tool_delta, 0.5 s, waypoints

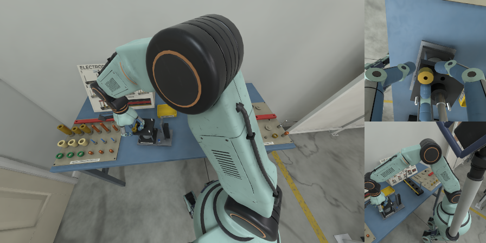R -240 510 318, 0 100 -1, 30 1 96, 35, tips 0 -25 147, 22 13 147, -22 13 146. Base. Head -24 54. Camera 1520, 0 81 58, 100 0 0

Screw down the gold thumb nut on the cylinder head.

R500500500500500489491t500505500i496498500m504497500 B500500500
